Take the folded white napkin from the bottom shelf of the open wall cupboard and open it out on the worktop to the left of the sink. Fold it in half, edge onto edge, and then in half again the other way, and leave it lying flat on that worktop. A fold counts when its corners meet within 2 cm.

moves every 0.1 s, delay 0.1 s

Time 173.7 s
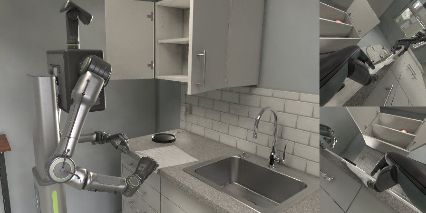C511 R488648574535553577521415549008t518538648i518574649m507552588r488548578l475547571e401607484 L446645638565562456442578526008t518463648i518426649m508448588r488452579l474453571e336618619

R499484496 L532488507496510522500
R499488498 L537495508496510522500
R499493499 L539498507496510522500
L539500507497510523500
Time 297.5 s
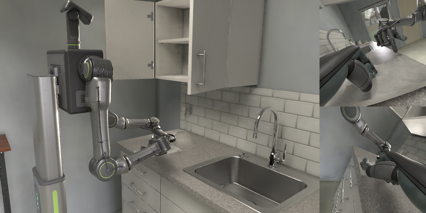C511 R488645610482589542490456589000t572582615i525580649m507552589r488548578l474546571e439621515 L501650643503584446449547571000t525447595i522450646m507448588r488452578l474454571e415602662

R564475503489492495500 Li500504498
R564477508490493495500t501500499
R563480516491493496500t501500499 Li500502498
R559488528493496497500 L498503500i500500499
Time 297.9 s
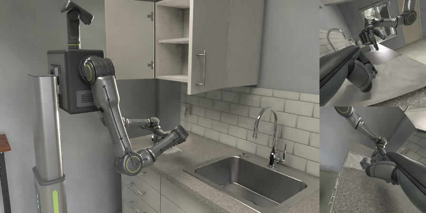C511 R510638611483594529480468593000t573583614i525580649m507552589r488548578l474546571e467616519 L501650643502584446449547572000t525449596i522449646m507448588r488452578l474454571e415602662

R554495539t501500500 Li499499500
R550500546 Li499498500
R547502550 Li499497500
R546503551 Li499497501
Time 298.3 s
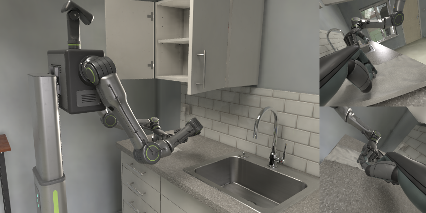C511 R527635619484596523476474594000t574583613i525580649m507552589r488548578l474546571e486608532 L501650643502584446449547572000t525449596i521449646m507448588r488452578l474454571e414602662

R545503551 Li499496501
R543503549
R540503547 Li498496501
R531503536 Li498495501
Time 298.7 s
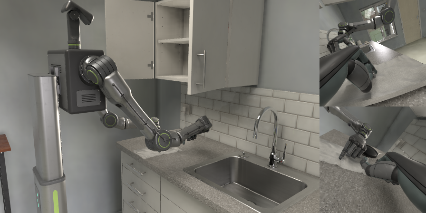C511 R544637637483596522476474594000t574583614i525580649m507552589r488548578l474546571e499598549 L501650643502584446449547572000t525449596i521447647m507448588r488452578l474454571e414602662

R517501522 Li498495502
Li498494502
Li499497501
Rt501500501 Li498496501
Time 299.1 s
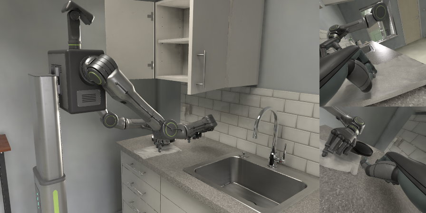C511 R553637647484596522476474594000t574583613i525580649m507552589r488548578l474546571e506589559 L501650643502584446449547572000t525448596i521445648m507448588r488452578l474454571e414602661

R499500500
hold
Rt500499500
R496501500502501500500
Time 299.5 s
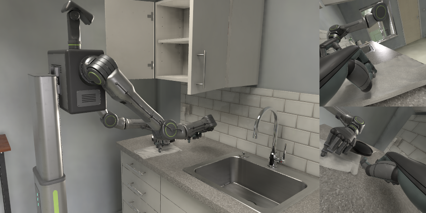C511 R553638647485596523476474594000t575583614i525580649m507552589r488548578l474546571e505590559 L501650643503584446449547572000t525448595i521444648m507448588r488452578l474454571e414602661

R484509498507504503500 Li498496501
R471519495513509505500
R460527493517512508500
R459529493518513508500
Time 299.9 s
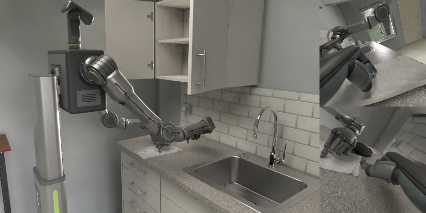C511 R549640647484594529480468593000t575582614i525580649m507552589r488548578l474546571e501594556 L501650643502584446449547572000t525448595i521444648m507448588r488452578l474454571e414602661

R468528495513510506500
R480526497508506503500
R490521499
R496515499
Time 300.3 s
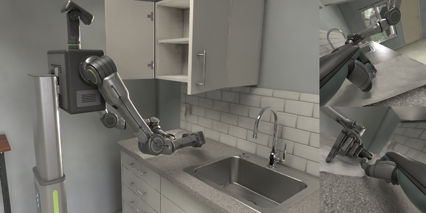C511 R538649646482587546494453588000t575582614i525580649m507552589r488548578l474546571e488605548 L501650643503584446449547572000t525447595i520443648m507448588r488452578l474454571e414602662

R498508499
hold
hold
hold
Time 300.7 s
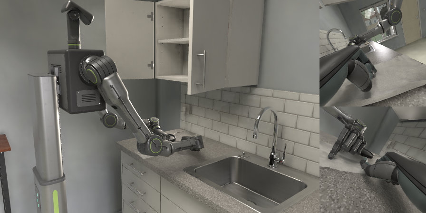C511 R537652646482586547495451587000t575582614i525581649m507552589r488548578l474546571e487606548 L501650643503584446449547572000t525447595i520443648m507448588r488452578l474454571e414602662

hold
R501501501
R504501503
R506500505
R507500506
R508500506
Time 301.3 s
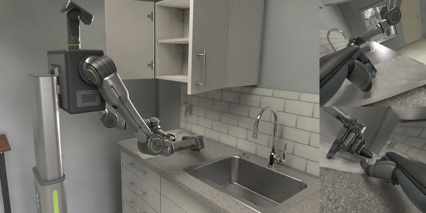C511 R539652646482586547495451587000t575582614i525581650m507552589r488548578l474546571e488605549 L501650643503584446449547572000t525447595i520443648m507448588r488452578l474454571e414602662

R508500505
R506496503
R504491502499500500500
R506485501497498499500
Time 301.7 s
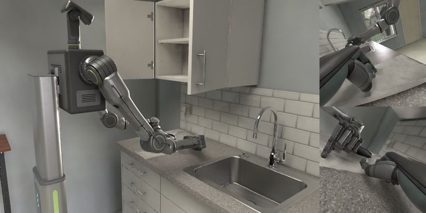C511 R541652648482586547495451587000t575582614i525581650m507552589r488548578l474546571e491603551 L501650643503584446449547572000t525447595i520443648m507448588r488452578l474454571e414602662

R510480501494496497500
R516477500490493495500 Li499497501
R521475500487491494500
R524473501485489494500 Li499498500
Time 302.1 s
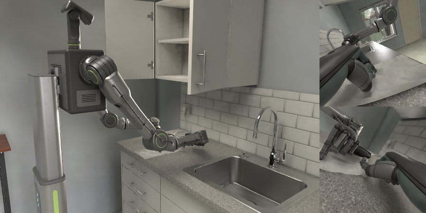C511 R543648648482588543492455589000t575582614i525580649m507552589r488548578l474546571e495600552 L501650643503584446449547572000t525447595i520443648m507448588r488452578l474454571e414602662

R523474500485489494500
R517481500489492495500 Li499500500
R508488499 Li499501500
Li500502500
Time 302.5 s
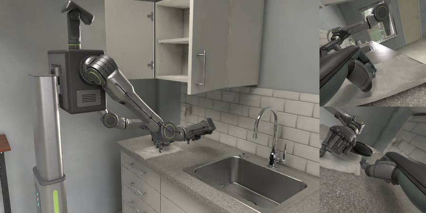C511 R552640648484595525477472593000t575582614i525580649m507552589r488548578l474546571e505590559 L501650643502584446449547572000t525447595i520440649m507448588r488452578l474454571e414602661

hold
Li500502499
R499499500 Li500503499
hold
